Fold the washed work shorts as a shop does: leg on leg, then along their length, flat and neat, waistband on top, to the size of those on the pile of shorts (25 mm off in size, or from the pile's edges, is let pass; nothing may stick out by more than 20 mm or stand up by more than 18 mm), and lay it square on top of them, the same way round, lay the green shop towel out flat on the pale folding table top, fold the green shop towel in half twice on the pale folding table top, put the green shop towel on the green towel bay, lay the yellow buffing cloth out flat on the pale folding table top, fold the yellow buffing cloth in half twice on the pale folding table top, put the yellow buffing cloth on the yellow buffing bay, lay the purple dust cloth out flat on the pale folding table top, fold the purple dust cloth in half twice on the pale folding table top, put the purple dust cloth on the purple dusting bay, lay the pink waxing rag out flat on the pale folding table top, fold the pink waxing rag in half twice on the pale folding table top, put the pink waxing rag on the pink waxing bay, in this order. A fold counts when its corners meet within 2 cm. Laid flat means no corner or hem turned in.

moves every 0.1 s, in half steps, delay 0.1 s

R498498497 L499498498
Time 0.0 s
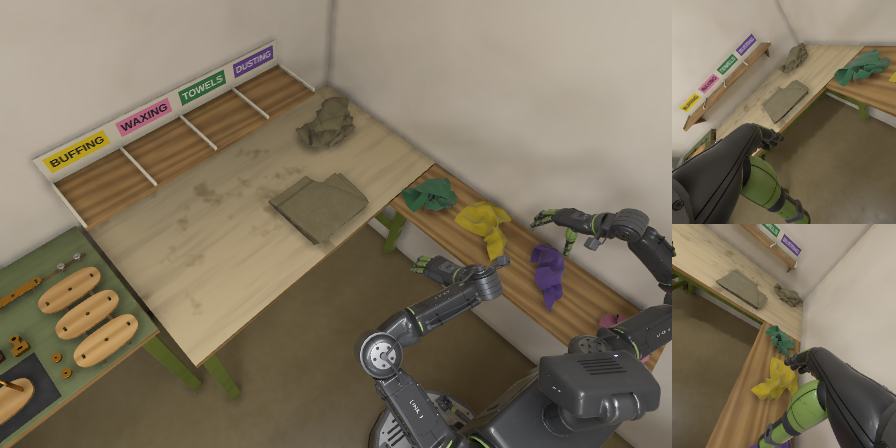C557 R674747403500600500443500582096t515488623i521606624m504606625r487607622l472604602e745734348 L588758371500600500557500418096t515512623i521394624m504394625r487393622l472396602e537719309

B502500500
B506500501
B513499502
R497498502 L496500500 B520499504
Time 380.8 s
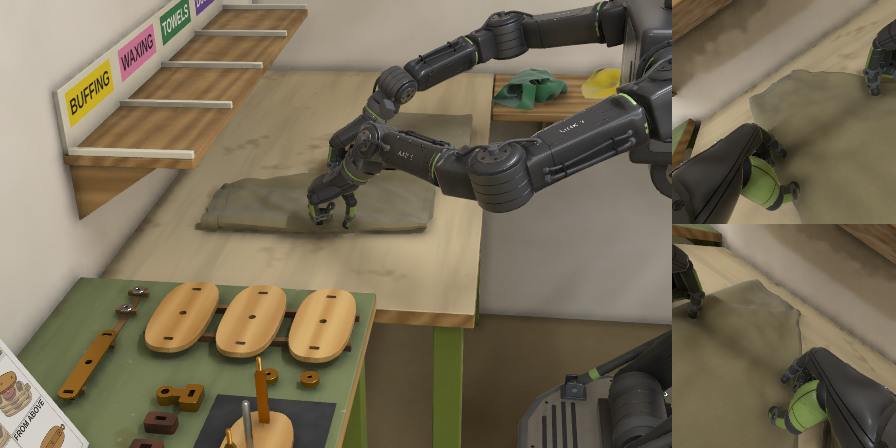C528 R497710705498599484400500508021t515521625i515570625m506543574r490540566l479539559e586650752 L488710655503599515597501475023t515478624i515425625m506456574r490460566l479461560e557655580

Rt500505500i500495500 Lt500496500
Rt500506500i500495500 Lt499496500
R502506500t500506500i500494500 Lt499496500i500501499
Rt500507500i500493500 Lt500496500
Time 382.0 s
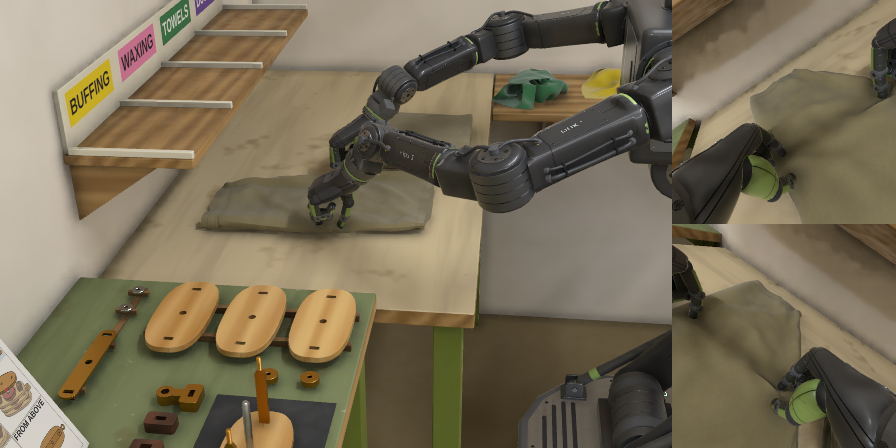C528 R497710705498599484400500508005t515531625i516560627m506543574r490540566l479539559e586650751 L489710655503599515597501475012t515467624i515424625m506456574r490460566l479461560e557655580

Rt500509498i501487497m500500499r500501499 Lt500497500
Rt500513496i502483495m500500497r500500497l500500497
Rt501515495i503482494l501500497 Lt500496500
Rm500500497r500500497 Lt500496500
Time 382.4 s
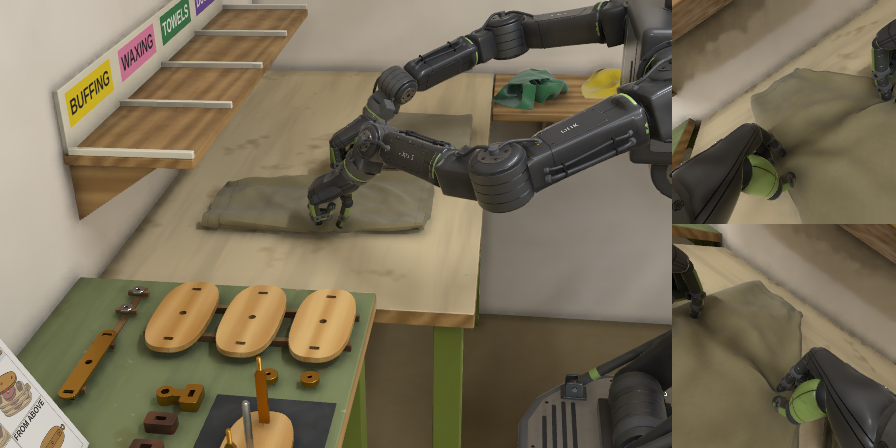C528 R497710705498599484400500508000t515535624i516553625m506543572r490540564l478539558e586650751 L489710655503599515597501475010t515465625i515424625m506456574r490460566l479461560e557655580

Rm500500497r500500497l501501498 Lt500495500
Rm500500497r500500497l500500498 Lt500494499
Rm500500497r500500497l500500498 Lt500494499
Rm500500497r500500497l500500498 Lt500494499
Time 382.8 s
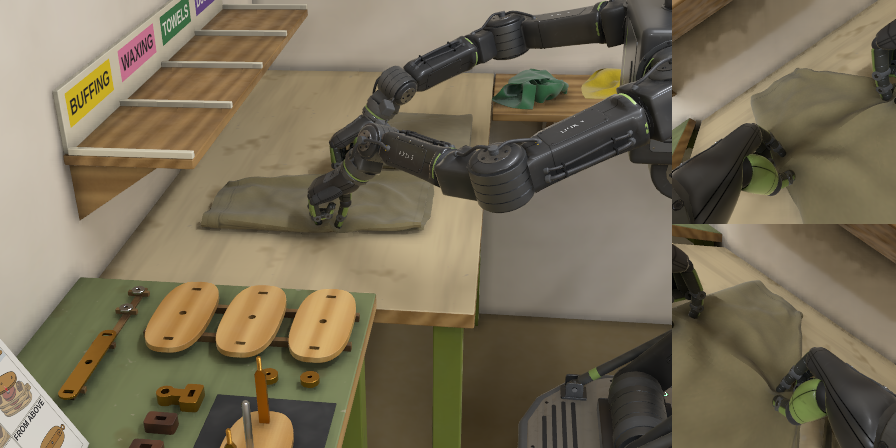C528 R497710705498599484400500508000t515535624i517552625m506544569r491540561l479540555e586650751 L489710655503599515597501475007t515462625i515424625m506456574r490460566l479461560e557655580

Rm500500497l500501498 Lt500494500
Rm500500497r500501497l500501498 Lt500494500
Lt500499500i500506500
Rt501508497i502492497r499500500 Lt500523499i500501500
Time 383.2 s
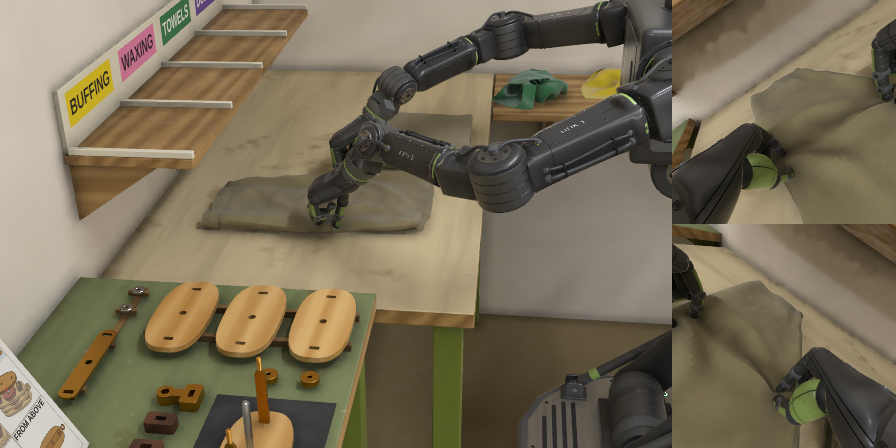C528 R497710705498599484400500508000t515535624i517552625m506544565r491540558l479541552e586650751 L489710655503599515597501475003t515458626i515424625m506456574r490460566l479461560e557655580

Rt500496500i499507500m500501503r499499504l501499504 Lt500531496
Rt500485500i498521500m500500504r500500507l500499503 Lt501529495i500499501
Rt500482501i498524500m500500509r500500506l500499506 Lt501516495
Rt499482501i498523500r500500504 Lt500506500i500501500
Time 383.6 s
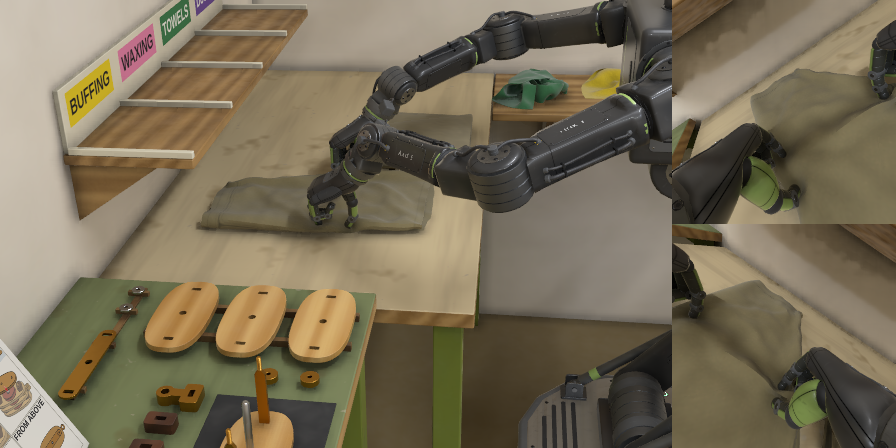C528 R497710705499599484400500508014t516526624i516567625m506544570r490540563l479540556e586650751 L488710655503599515597501475033t516488621i515425626m506456574r490460566l479461560e557655580

Rt499486500i499517499r500500502l500499504 L504506498t500494503i501506499m500500498r500500498l500500499
Rt499489499i499512499r500500502 Lt499487503i501511498m500500497r500500497l501500497
Rt499491500 Lt500486501i501511498m500500497r500500497
Rt499493500i500506500 L504504498t500490499i501510498m500500497r500500497l501499497
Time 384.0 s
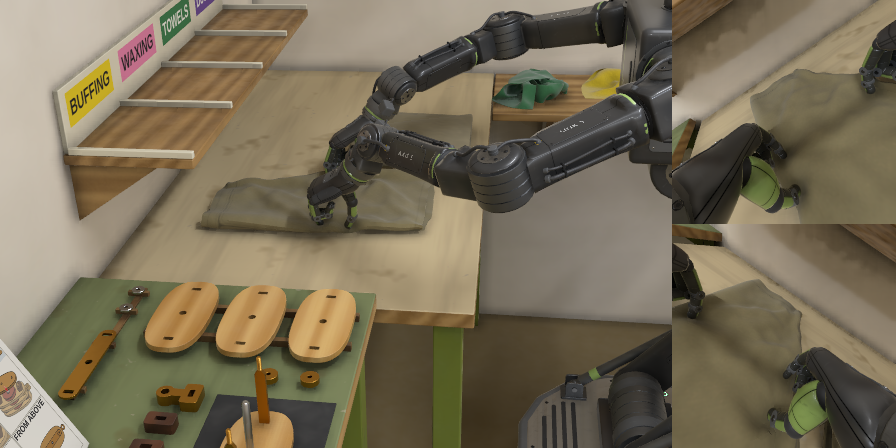C528 R496711705499599484400500508031t516516623i515582624m506544574r490540566l479539560e586650751 L488710655503599515597501475023t516481624i516430625m506456572r490460564l479461558e557655580

Rt500505500i501495501r500500499l500500499 Lt500494499i501508499m500500497r500500497
Rt500512500i501489501m500500497r500500497l501500498 Lt500498500i500504500m500500497r500500497l500500498
Rt500516499i501485500l501500497 Lt500501501i500502501m500500497r500500497l500500498
Rm500500497r500500497 Lm500500497r500499498
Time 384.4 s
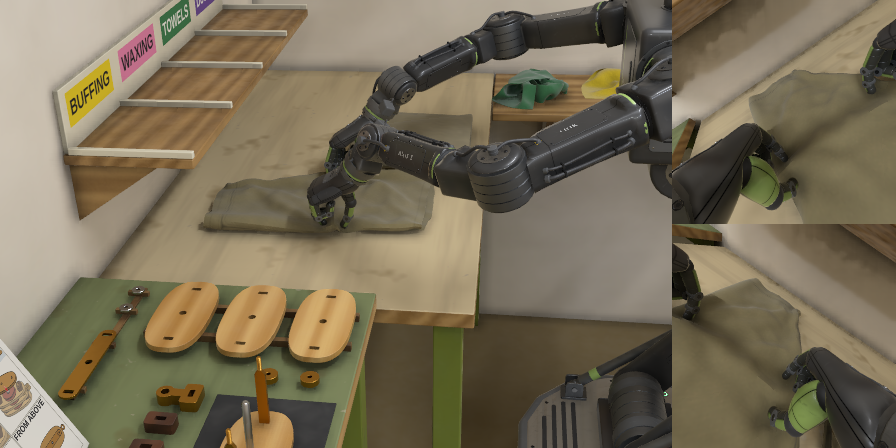C528 R497710705499599484400500508023t516522624i515577625m506544572r490540564l479539558e586650751 L488710655503599515597501475015t516475623i516434624m506456568r490460560l479460555e557655580

Ri500492499m500500497r500500497l501500497 Lm500500499l500499499
Rt500503500m500500497r500500497 L504504498i499502500m500500501r500499501l500500501
Rt500500501i500499500m500500497r500500497l500500498 Lm500500503r500500502l500500502
Rm500500497r500501498l500501498 Lt499500500m500500503r500500503l500501503
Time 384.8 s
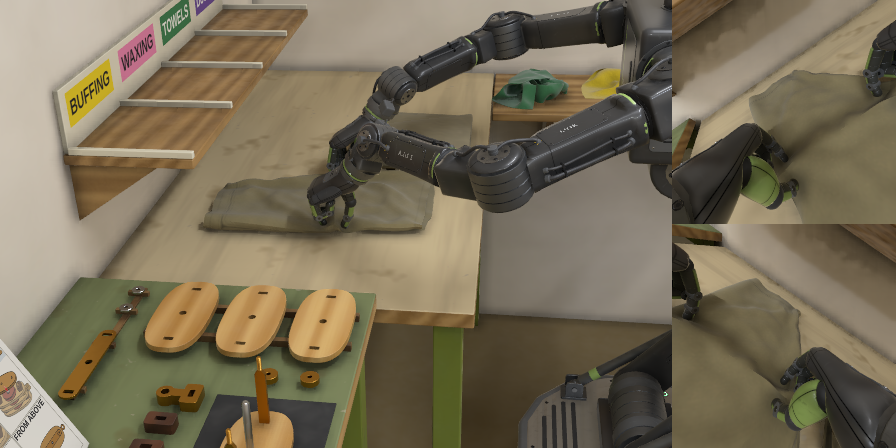C528 R497711705498599484400500508011t516530623i516569624m506544569r490540561l480539555e586650751 L488710655503599515597501474016t516476624i515434625m506456567r490459560l479460554e557655580

Rt500499501i500500501m500500499l500501499 Li500501500m500500503
Rt499499500m500500501r500501501l500501501 Lm500500503r500500502
Rm500500503 Lr500500502l501500501
Rt499499500m500500503r500500502l500500502 Lm500500502
Rm500500503r500500502l500500502 Lt500501500l500500501
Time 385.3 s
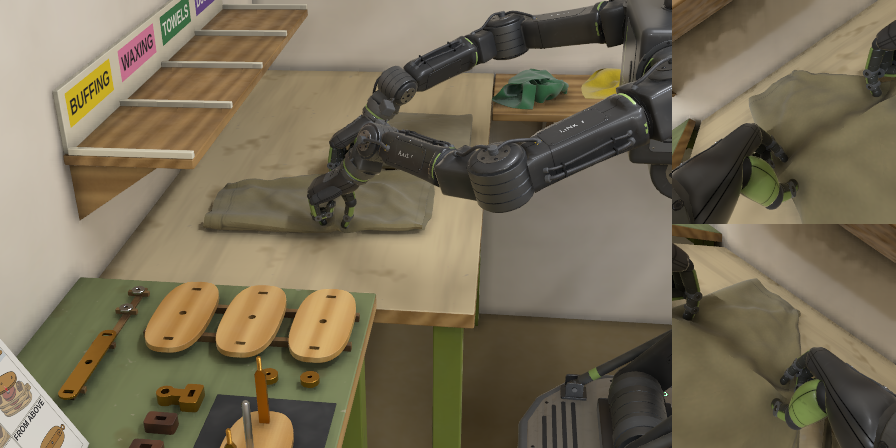C528 R497710705498599484400500508011t516530623i516569625m506544568r490541560l479540555e586650751 L488710655503599515597501474016t515476624i515434625m506456571r491459563l479461557e557655580

Rr500500502
Rm500500502r500500502l500500502 Lr499501501l500500501
Ri499501500 L504502498m500500501
R504494500r500500501 L504492496
R504478500m500500501 L502478496
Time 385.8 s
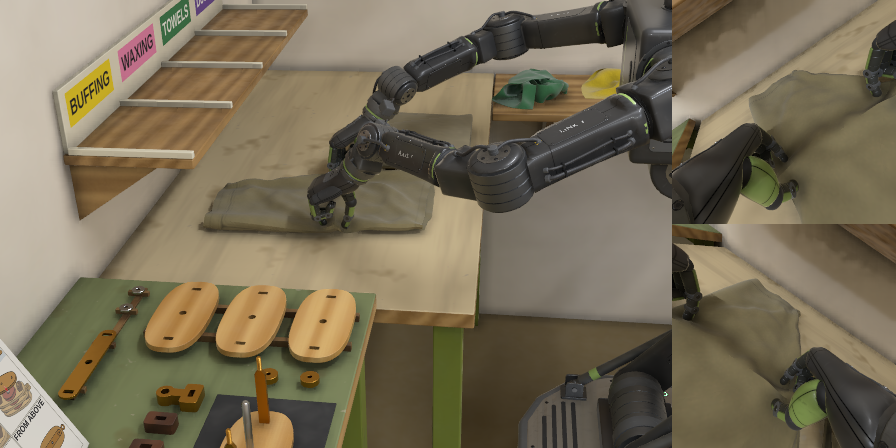C528 R497710705498599484400500508011t516530623i516569625m506544572r490541563l479540558e586650751 L489710655503599515597501474017t515477624i515434625m507457572r490460564l479461558e557655580

R504462500t500499501r500500501 L500464498
R504450498500498502500t500495501m500500502r500500502l500500501 L500452500500502500500i500497500m500500502r500500501l500500501
R504456500504488504500t500488500i500507500m500500502 L502458498498510506500t500506500i500489500
R504470500509476509500t500489500l500499501 L504468498493522512500
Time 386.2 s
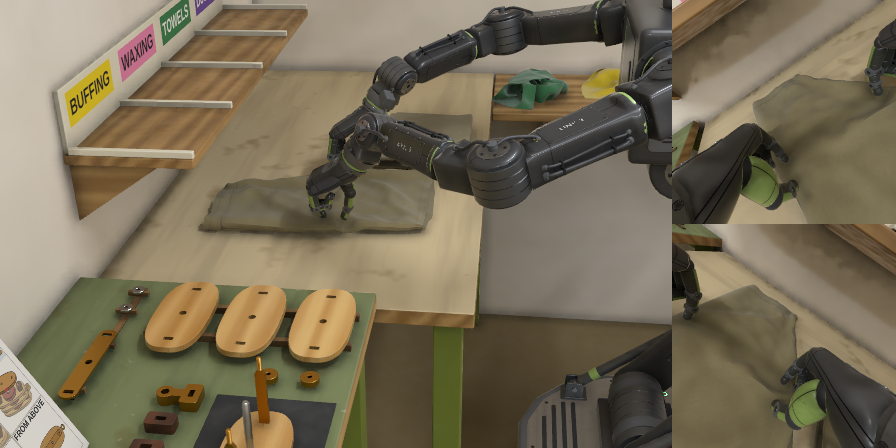C528 R497703705498599485400499506014t515527624i515570625m506543573r490541565l479540558e587646754 L488703655503599515596501473017t515477624i515433625m507457574r490460565l478461559e556651578

R504478498513470513500l500499501 L504480498491528513500
R504482496515468513500 L504482498493528515500
R502486500515466513500 L504484498493528515500
R504486498513466513500e503488508 L504486496493530515500
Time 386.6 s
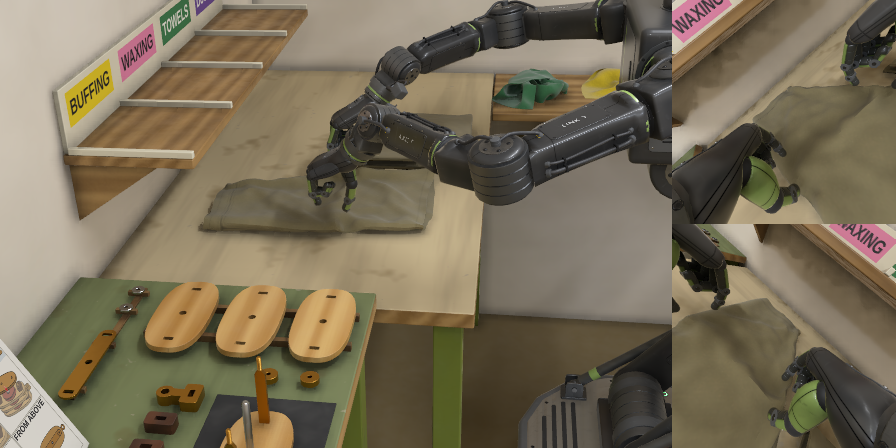C528 R497699705493599493401492487027t515518624i515576625m506543574r490541566l479539559e588645756 L488699654497599510590507457027t515482624i515424625m507457575r490460566l478461559e556650576

R504488500513468513500 L504488496493530515500
R502490500513468513500 L502490496491528515500
R504494498513468513500 L502492496491528513500
R504494498513466513500 L502494496493528514500
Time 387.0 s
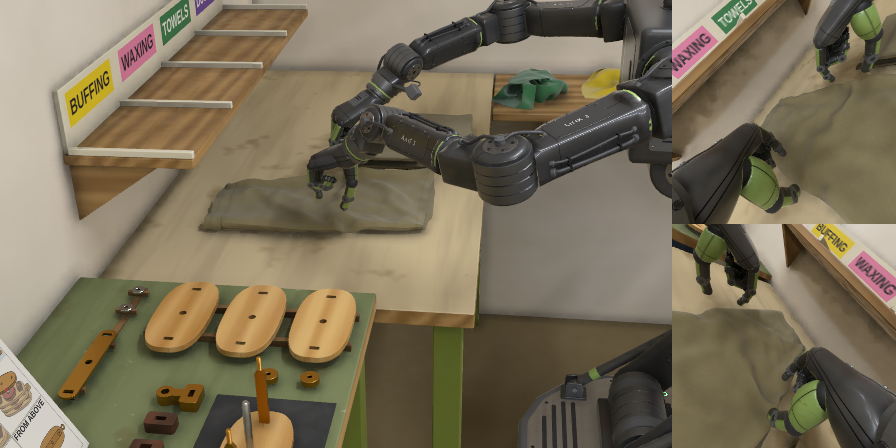C528 R497697705484599500409486462027t515517624i515577625m506543574r490541566l479539560e589643758 L488697653486599505577514438028t515483624i515424625m507457575r490460566l478461559e557648573

R506496498513468515500 L504496496493528515500e503492488
R506498498513470517500 L506498498493528517500
R506500496513470519500 L506498500493526519500
R504500496513470519500 L506498502492524521500
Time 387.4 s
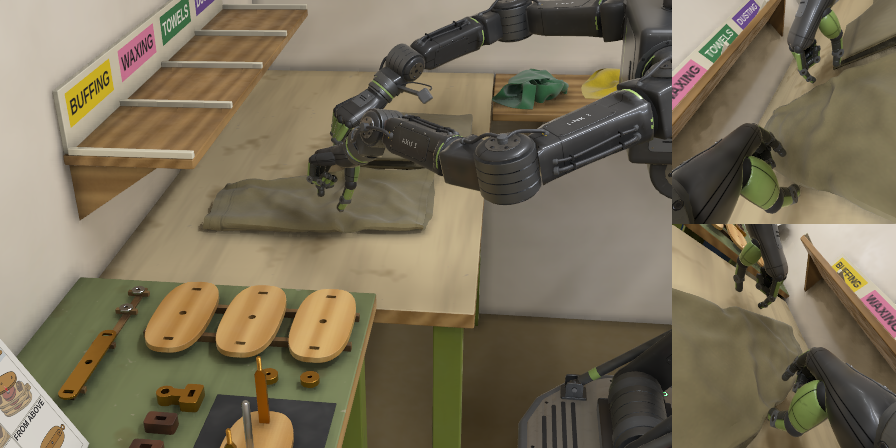C528 R497696705473596505423481440027t515517624i515577625m506543574r490541566l479539560e591643760 L488696653476597503560517422028t515483624i515424625m507457575r490460566l478461559e558647570

R504500494512470521500 L506498502494524522500
R505500492512472521500 L506498502494524522500
R505500492512472521500e504498504 L506500502493526519500
R505500490512472521500 L506502504493526519500
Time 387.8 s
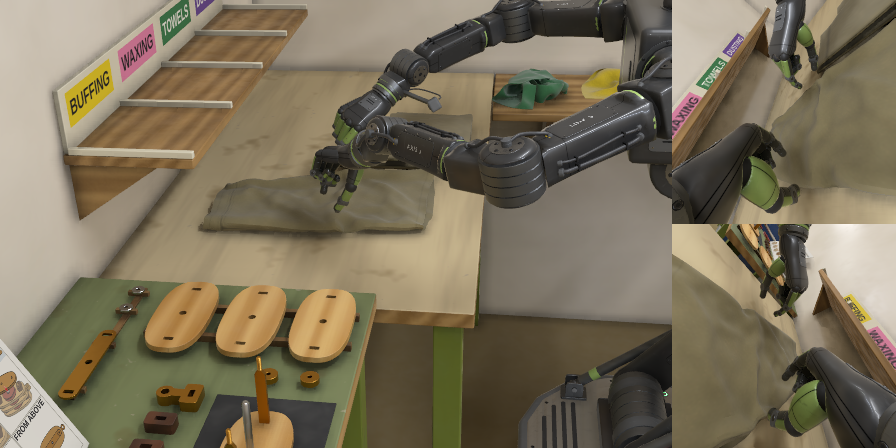C528 R497697704457590506441477422027t515517624i515577625m506543574r490541566l479539560e593644762 L488696653461592504542521412028t515483624i515424625m507457575r490460566l478461559e559647568

R505500492513472519500 L504500506494522520500
R505504492511474517500 L506502506495520518500
R502502494509480515500 L506502504495518516500
R502502494507484513500 L506502504495514512500
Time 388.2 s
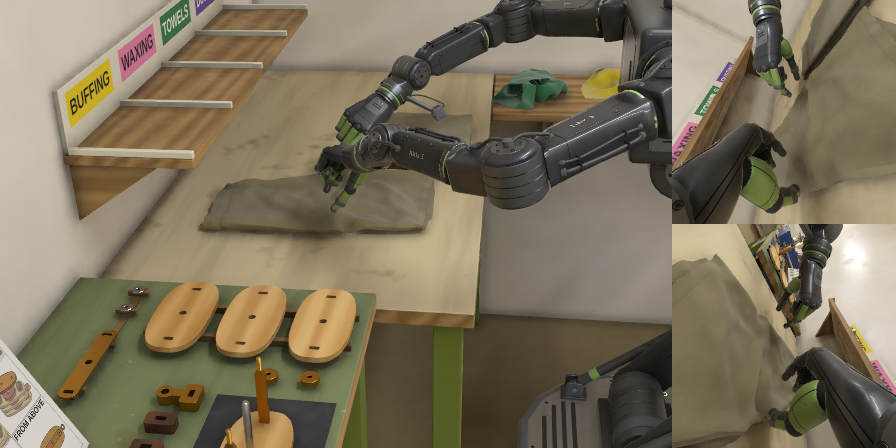C528 R497697702443582503464478409027t515517624i515577625m506543574r490541566l479539560e594645763 L489697655448585507521521404028t515483624i515424625m507457575r490460566l478461559e560647566

R504500496504490506500 L504500502497508508500
R504498498502496502500
hold
hold
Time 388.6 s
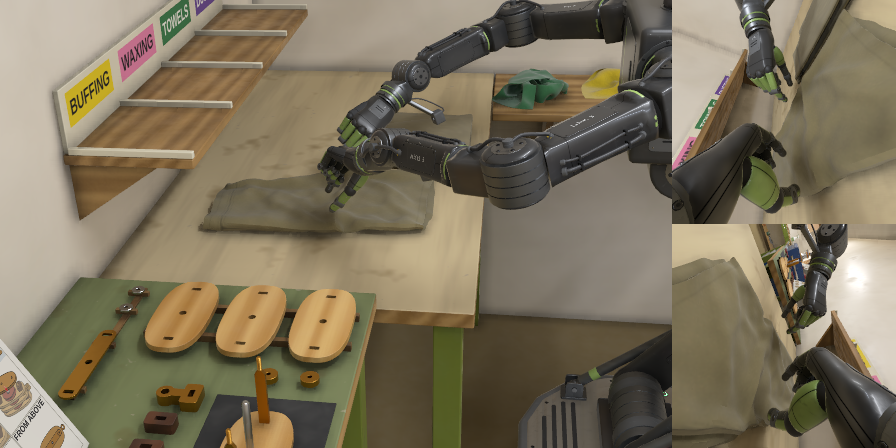C528 R497697702439579502470479407027t515517624i515577625m506543574r490541566l479539560e594647763 L489697655445583509515520403028t515483624i515424625m507457575r490460566l478461559e560647566

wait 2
R502498498
hold
R504498498
R504498498
hold
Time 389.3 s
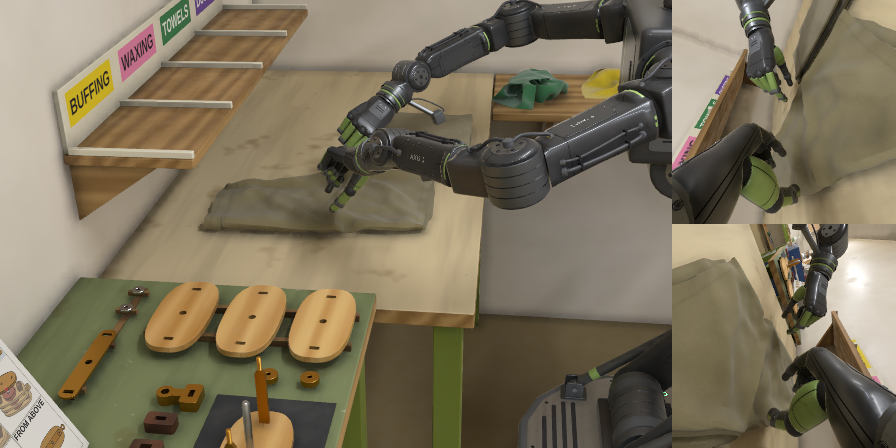C528 R497697701439579502470479407027t515517624i515577625m506543574r490541566l479539560e594647763 L489697655445583509515520403028t515483624i515424625m507457575r490460566l478461559e560647566

hold
B501500500
B508502501
B520505501
B532508501
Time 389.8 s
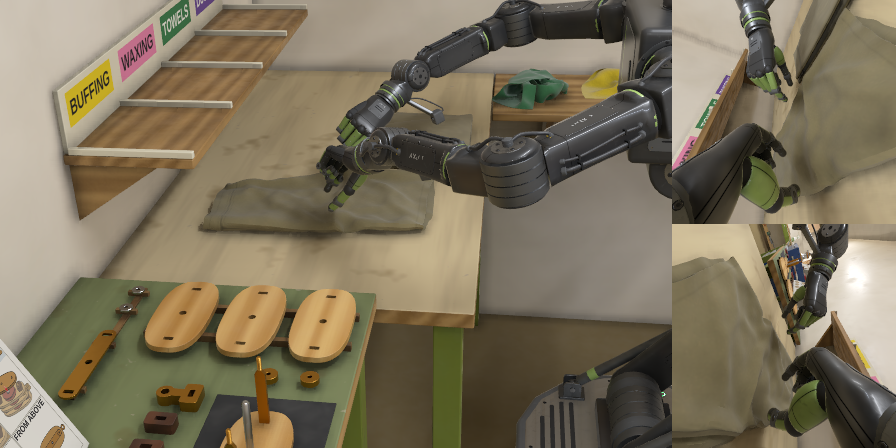C528 R496697701439579502470479407027t515517624i515577625m506543574r490541566l479539560e593647763 L488696655444583509515520403028t515483624i515424625m507457575r490460566l478461559e558647566

B541510502
B547511502
B548512502
B545512502
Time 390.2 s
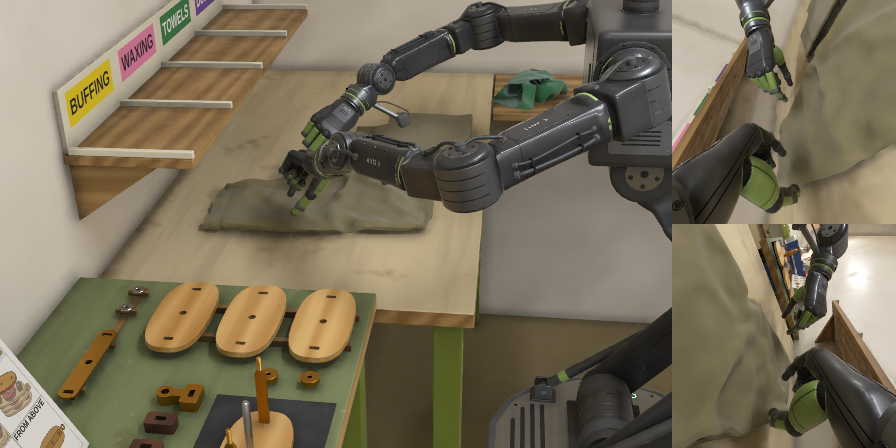C528 R475698699439579502471479407027t515517624i515577625m506543574r490541566l479539560e575647761 L467697653445583509515520403028t515483624i515424625m507457575r490460566l478461559e542647565

B539510502
B530507501
B518504501
hold
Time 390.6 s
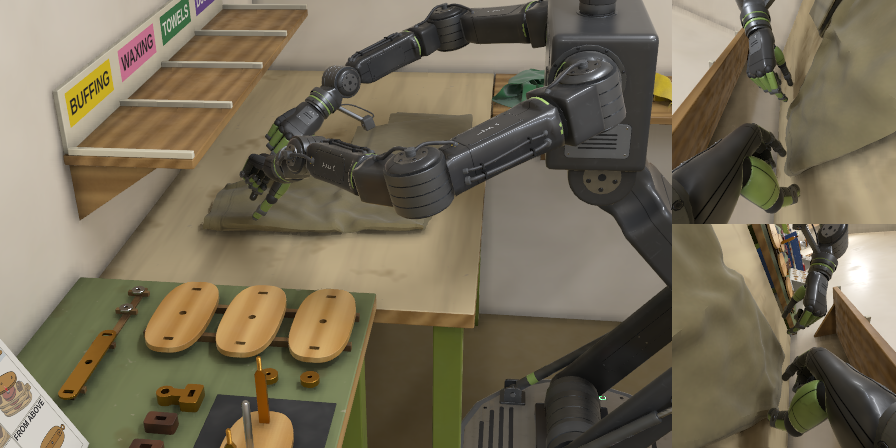C528 R458698697439579501471479407027t515517624i515577625m506543574r490541566l479539560e556646760 L451697651445583508516520403028t515483624i515424625m507457575r490460566l478461559e524647562

hold
hold
hold
hold
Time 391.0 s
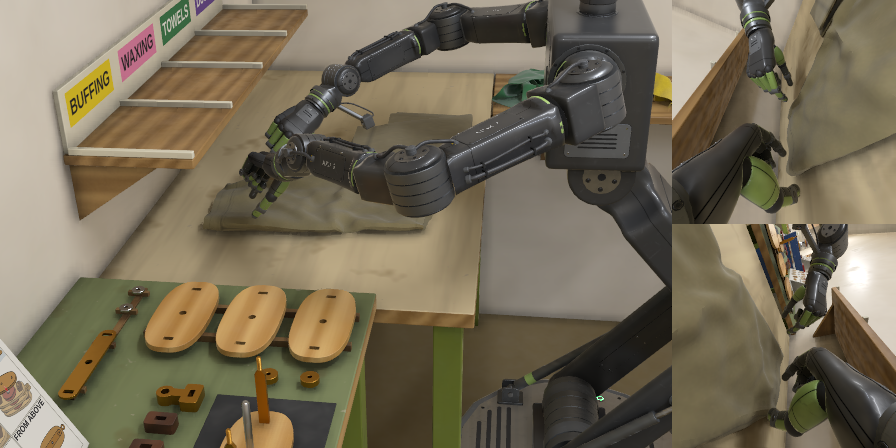C528 R460697697439579501471479407027t515517624i515577625m506543574r490541566l479539560e556646760 L452696651444583508516520403028t515483624i515424625m507457575r490460566l478461559e524647562

hold
hold
hold
R498498500t500498500i500502500 L498498502t500498500i500502500
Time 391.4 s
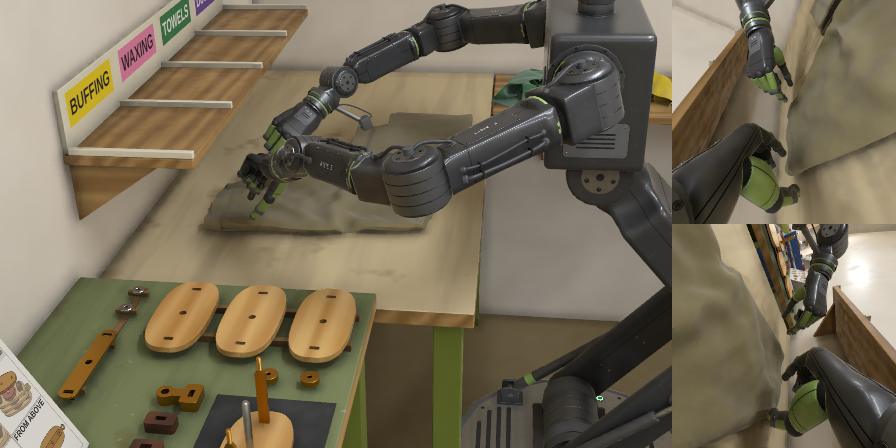C528 R459698697439579501471479407027t515517624i515577625m506543574r490541566l479539560e556647760 L451697651445583508516520403028t515483624i515424625m507457575r490460566l478461559e523647563

R490502499t500495500i500505500 L487502507t500497500m500500499
R482508503502498502500 L475504510498502502500t500492499i500507499m500500498r500500499l501500499
R477510506504498502500 L467504514t500498500i500502500m499500500r500500501l501500500
R473508506504498502500 L465506515t500494499i500506499m500500499r500500499l501500499
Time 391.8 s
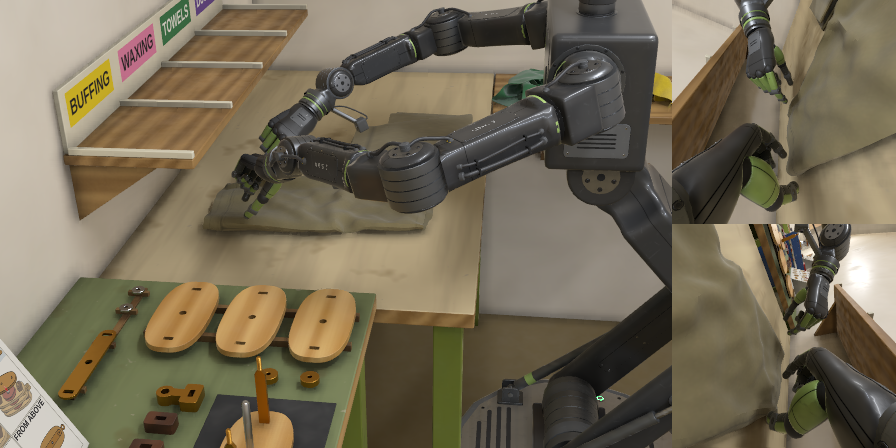C528 R456699698438579501472480406034t515513624i515581625m506543574r490541566l479539560e555648758 L447698653444583508515519403020t515478624i515428625m507457573r490460565l479461559e522647566

R473506506504498502500 L467510516498502502500t500500501i500501500m500500501r500500501l500500501
R473504506504498502500 L467510514t500502501i500499501
R473506506504500502500 L467510516498502504500
R475508508504500502500 L467508516
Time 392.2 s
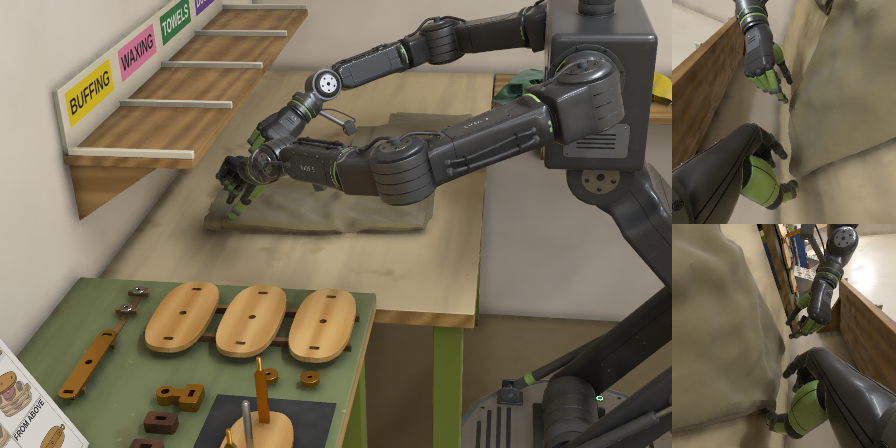C528 R450701699437578503474482405034t515513624i515581625m506543574r490541566l479539560e552652753 L439700656444582508514518403020t515478624i515428625m506457574r490460566l479461560e519648574

R475508508504498502500 L467504516
R481506507504498502500 L473504512500500502500
R490504501 L483504507
R496498500 L494500502498500502500
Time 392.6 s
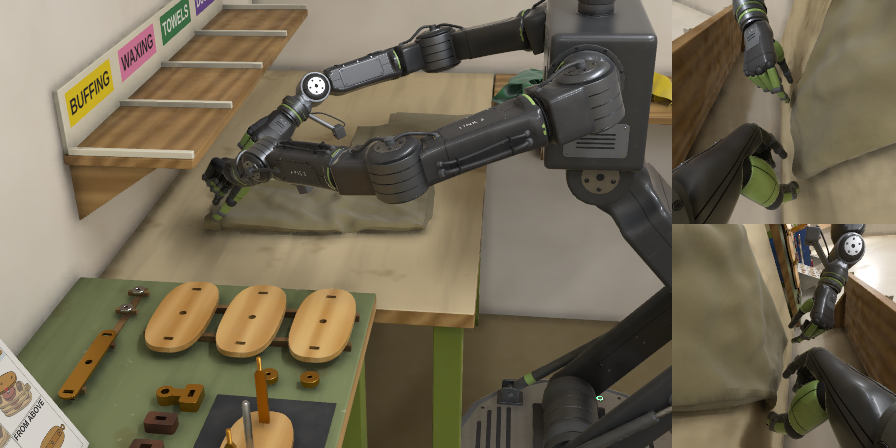C528 R444703701436577504475484405034t515513624i515581625m506543574r490541566l479539560e549655748 L432702659443582507513518402022t515479625i515427626m506457574r490460566l478461560e517651583

hold
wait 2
R502498500
hold
hold
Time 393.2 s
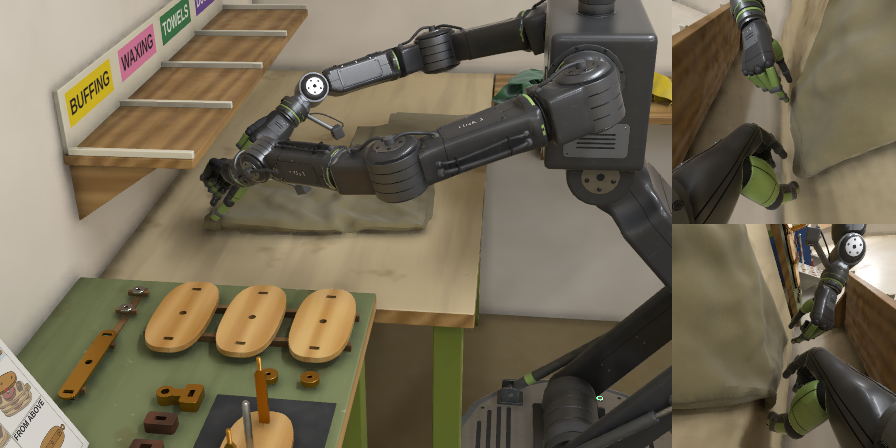C528 R444703701436577504475484405034t515513624i515581625m506543574r490541566l479539560e549655747 L431702659442581507513517402022t515479625i515427626m506457574r490460566l478461560e517651585

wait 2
R502500498502500502500 L506500500
R502504498504500500500 L506504500500502500500
R502508498506498500500 L504510498498502500500
R502512498506498500500 L502516500496502500500
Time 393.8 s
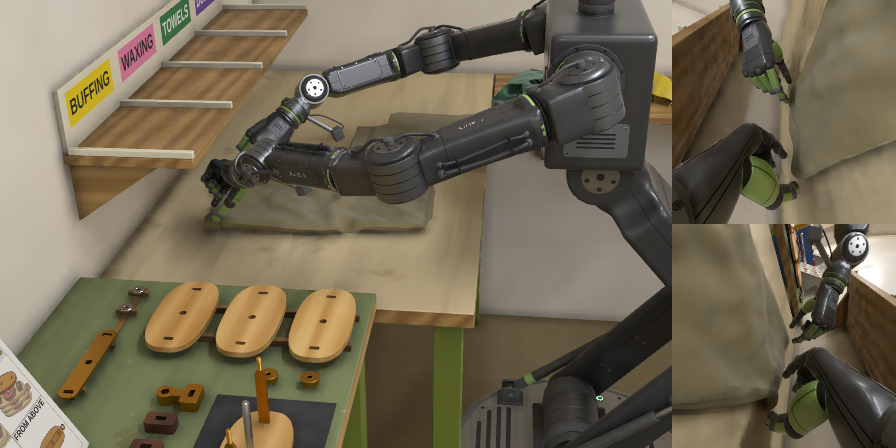C528 R444704701436577506475486404034t515513624i515581625m506543574r490541566l479539560e548655746 L432704659442582507512517402022t515479625i515427626m506457574r490460566l478461560e517652585

R504516496506500500500 L502518500
R504516498508500501500 L502518500498500500500
R504516498508498499500 L504516498496502500500
R504514498508498499500 L504514498
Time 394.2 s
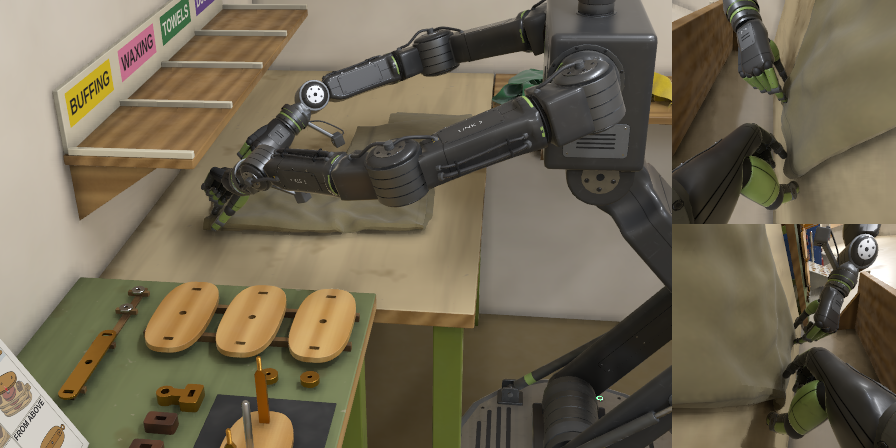C528 R444708701436576509476491403034t515513624i515581625m506543574r490541566l479539560e548656746 L432708659443582506511515402022t515479625i515427626m506457574r490460566l478461560e518654587

R504512498 L502512498498500500500
R502506498504500500500 L502508498498500498500
R502502498
hold
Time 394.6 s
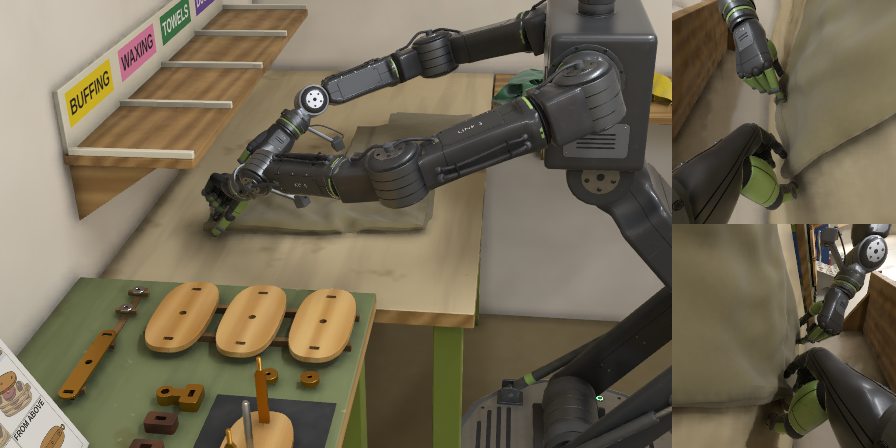C528 R444711701436576511476495403035t515513624i515582625m506543574r490541566l479539560e547656744 L432710659444583505511513401022t515479625i515427626m506457574r490460566l478461560e518655588

hold
Lt501501500
R502498494t500506500i500495500 Lt501494500i500506500
R503500488e493494491 L504500500
R501500482t500506500i500495500 L506500502i500507500
R499498482t500504500i500495500 L506502502t501495500i500507500
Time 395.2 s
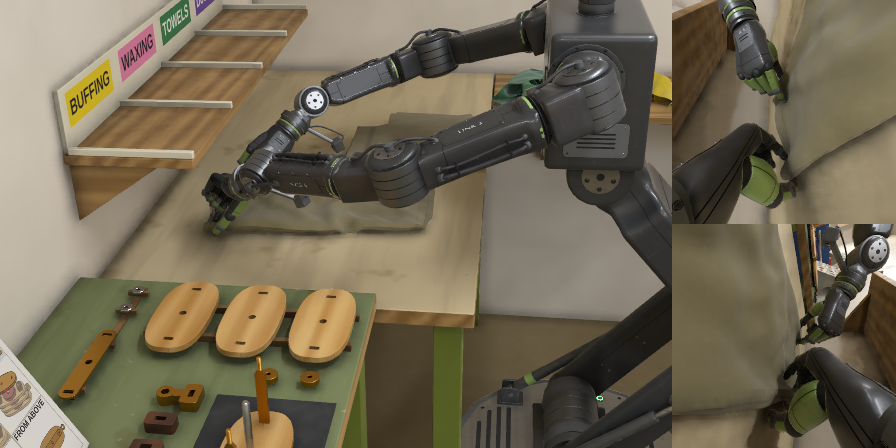C528 R444711699436576511476495403029t515517624i515578625m506543574r490541566l479539560e547656744 L432710659444583505511513401016t515475625i515431626m506457574r490460566l478461560e518655589

R499500486t500503500i500495500 L506500502t501495500i500507500
Rt500503500i500495500 Lt501495500i500508500
Rt500504500i500495500 L504500500t502494500i501508500
R502498498t500504500i500495500 Lt501494500i501509499
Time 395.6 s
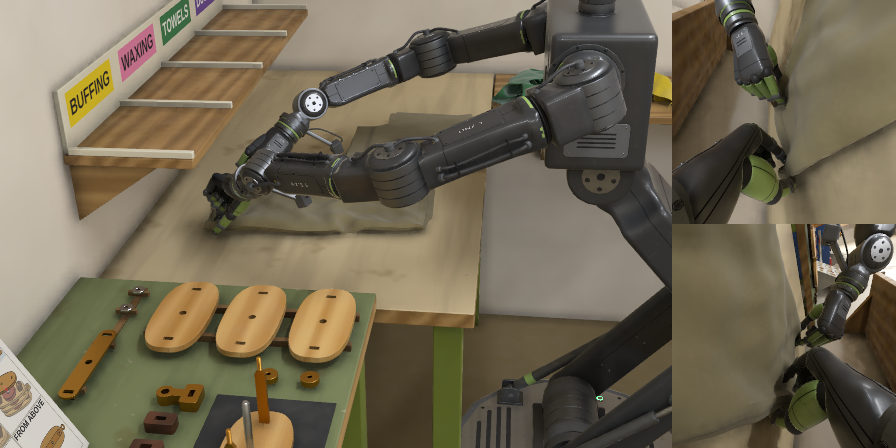C528 R443711697436576511476495403021t515521624i515572625m506543574r490541566l479539560e545655742 L432711659444583505511513401007t514470625i515439627m506457574r490460566l478461560e518656589

Rt500504500i500495500 Lt501494500i501509499
Rt500504500i501494500 Lt501493499i501509498
Rt500504500i501494500 Lt501493499i501508498
Rt500504500i501493500 Lt501493499i501507498
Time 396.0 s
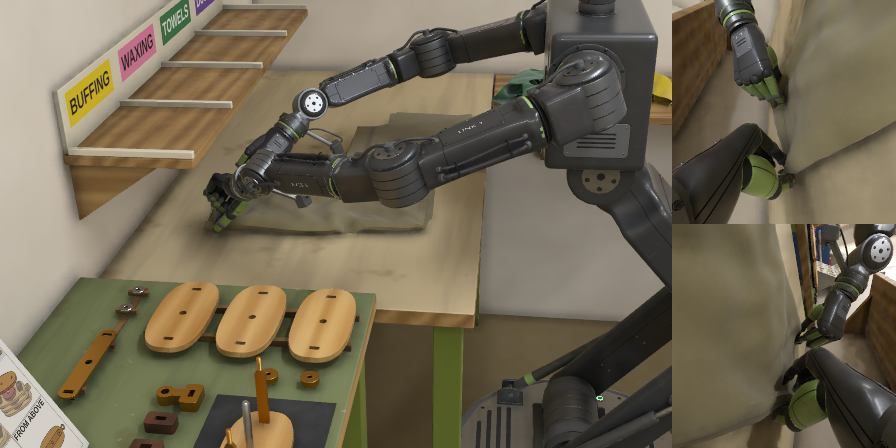C528 R443711697436576511476495403015t515525624i514569626m506543574r490541566l479539560e545655742 L432711659444583505511513401000t514466625i516446626m506457574r490460566l478461560e518656589

Rt500505500i501493500 Li501502499
Rt500505500i501492499 Lt501496499i501505499
Rt500504500i501491499 Lt502492497i502510497m500500499r500500499l500500499
Rt500505500i501491499 Lt502488496i502515495m500500497r500500497l501500497
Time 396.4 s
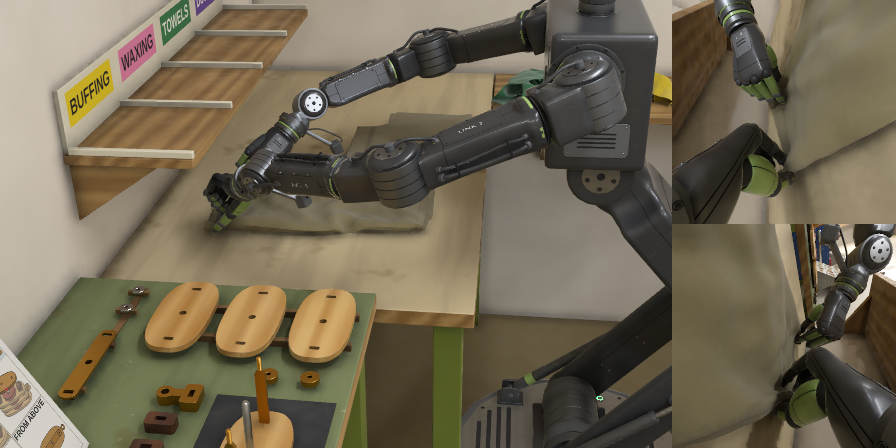C528 R443711696436576511476495403008t515530625i515565626m506543574r490541566l479539560e545655742 L432711659444583505511513401000t514463625i516445626m506457574r490460566l478461560e518656589

Rt500505500i501492499 Lt502487496i502516495
Rt500505500i501491499 Lm500500497r500500497l501499497
Rt500506499i501496499 Lm500500497r500500497l501500497
Rt500507499 Lt502485495m500500497l500500498
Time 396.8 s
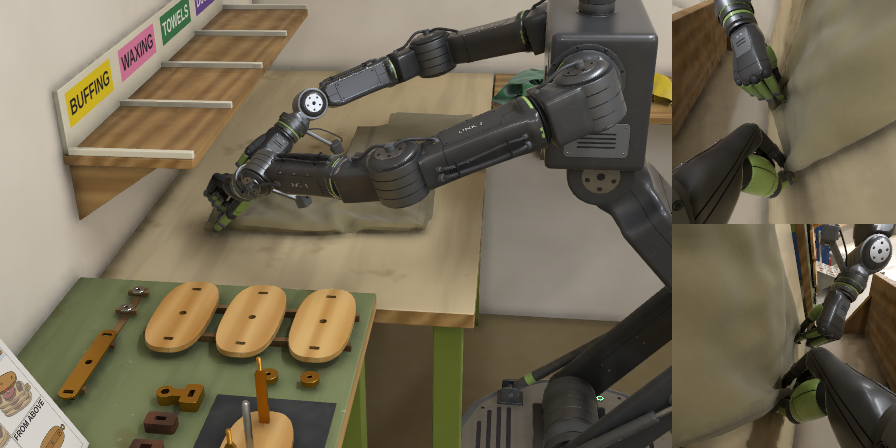C528 R443711696436576511476495403002t515534625i515560627m506543574r490541566l479539560e545655742 L432711660444583505511513401000t514464625i516448626m506457571r490460563l479460557e518656589

Rt500507499 Lm500500497r500500497l500500498
Lm500500497l500500498
Rt500506500 Lm500500497r500499497l500499498
Rt501507500 Lm500500497l500499498
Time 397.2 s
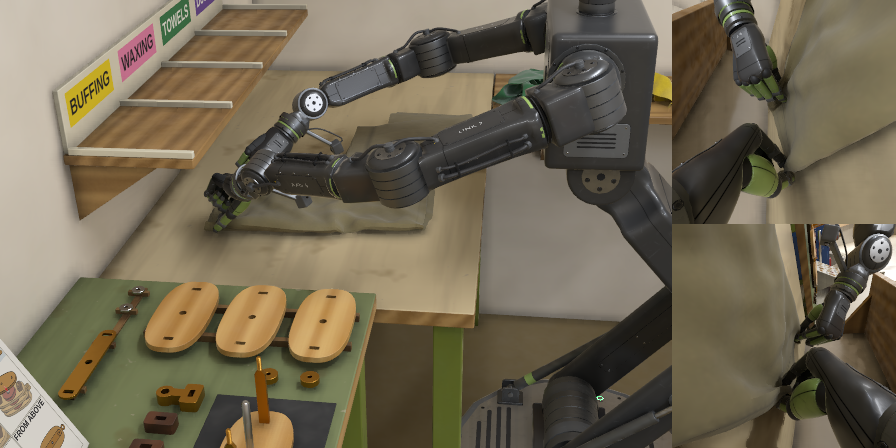C528 R443711697436576511476495403000t514538625i516561627m506544574r490541566l479539560e545655742 L432711660444583505511513401000t514464625i516448626m506457567r490460560l479460554e518656589

Rt501508499 Lr500499498
Lm500499498r500499498l500499498
Rt501507497i501490497
Rt501511496i502486496m500500497r500500497l501501498 Lm500499499r500499499
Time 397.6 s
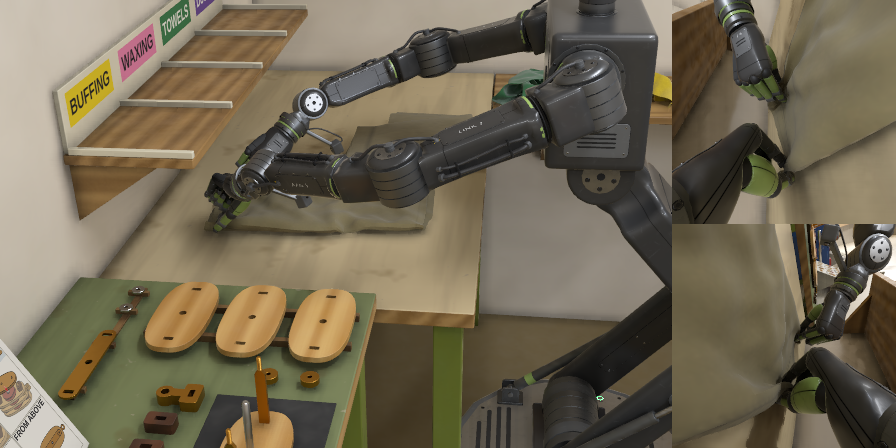C528 R443711697436576511476495403000t514541626i515561627m506544574r490541566l479539560e545655742 L432711660444583505511513401000t514464625i516448626m506456564r490459557l478459552e518656589

Rt502513495i503483495 Lm500499499r500498499
Rm500500497l501500497
Rm500500497r500500497l500500498
Rm500500497l500500498
Rm500500497r500500497l500500498
Rm500500497r499500497l500501498
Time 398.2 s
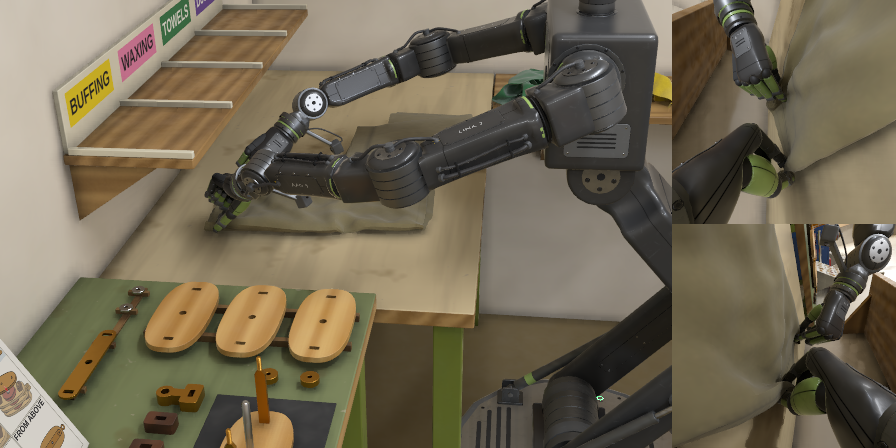C528 R443711696436576511476494403000t514543625i516558626m506544569r491541561l479540556e545655742 L432711660444583505511513401000t514464625i516448626m506455563r490457555l478458551e518656589

Rm500500497l500501498
R506498502m500500497r500501497l500501498 L504494498
R508494503498502500500m500500497l500501498 L506490498500500502500
R510486501496502500500r500501498l500501498 L508480497502498502500e495482484
R514476501496502500500m500501498r500501499 L511470493502496502500
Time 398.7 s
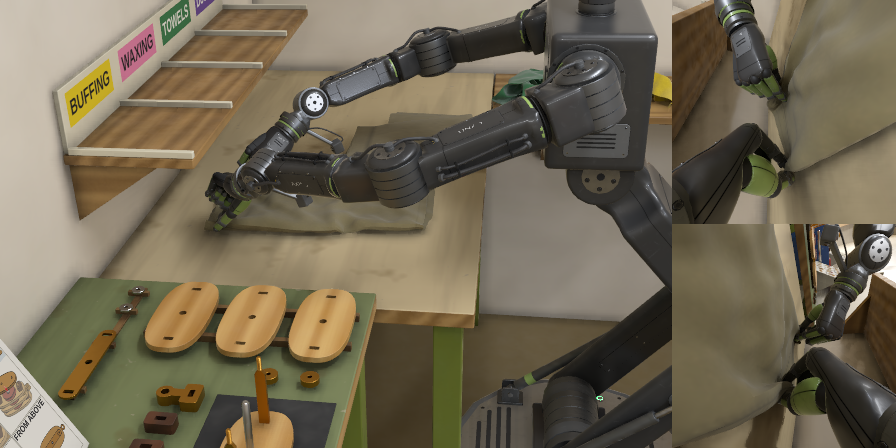C528 R444710697436576511476494403000t514543625i516558626m507544565r490541557l478541552e546655743 L433710660443582505510513401000t514464625i516448626m506455563r490457555l478458551e518655588

R516468501496502500500 L513464493502496502500
R516464501494502502500r499502499 L515464493504498502500
R516468501494502502500 L515466493504498502500
R514470501494504500500 L512466495502496502500
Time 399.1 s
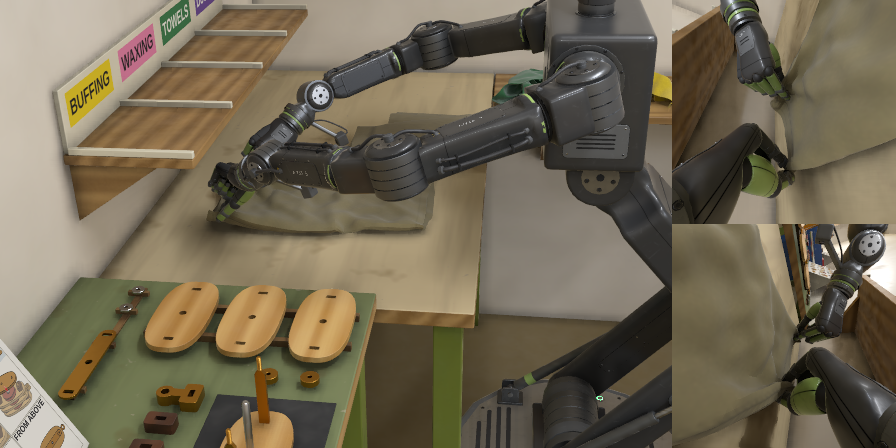C528 R446705696436577509475490404000t515543625i516558626m507545563r490542556l478542551e548652747 L435704659442581505512515402000t514464625i516448626m506455563r490457555l478458551e517650582

R512474501 L510470497502498502500
R508480501496502500500 L508476497502498502500
R506488500 L506486496
hold
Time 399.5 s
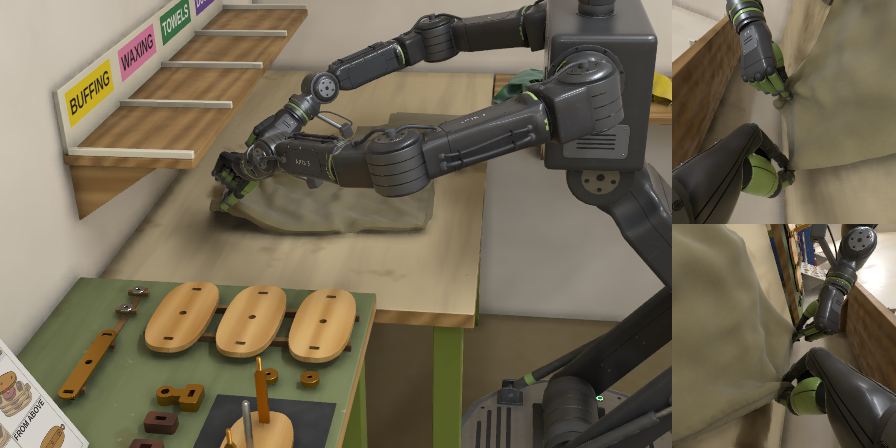C528 R448700696437577507473487405000t515543625i516558627m507545563r489543556l478542551e549650751 L437699658441581506514517402000t514464625i516448626m506455563r490457555l478458551e517646578

hold
R510490499500502500500 L512490497
R522484496e505478514 L524484496
R535478495498504500500 L535474493
